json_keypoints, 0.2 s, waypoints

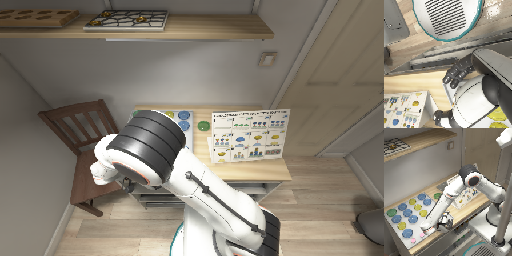R 333 241 135, 50 -85 -13, -26 -1 -97, 65, tips 21 23 177, 33 109 178, 9 110 178, -14 57 93, -31 56 84. Base. Head 0 50. Camera 17 159 828, 64 0 -77, 0 -100 0
{"arm": {"points": [273.0, 343.5, 150.5, 344.5, 241.2, 176.2, 322.2, 240.7, 93.7], "thumb": [21.2, 23.1, 176.7], "index": [33.4, 109.5, 177.9], "middle": [8.9, 110.1, 177.8], "ring": [-14.1, 57.4, 93.3], "little": [-30.7, 56.0, 84.1]}, "base": [0.0, 0.0, 0.000], "head": [-0.001, 0.881]}

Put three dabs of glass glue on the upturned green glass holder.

{"arm": {"points": [264.0, 334.3, 146.7, 348.2, 242.5, 172.6, 321.0, 234.1, 92.7], "thumb": [21.1, 22.6, 176.7], "index": [33.4, 109.3, 177.9], "middle": [8.9, 109.4, 177.8], "ring": [-14.1, 57.4, 93.5], "little": [-30.5, 56.0, 84.1]}, "base": [0.1, -0.1, 0.000]}
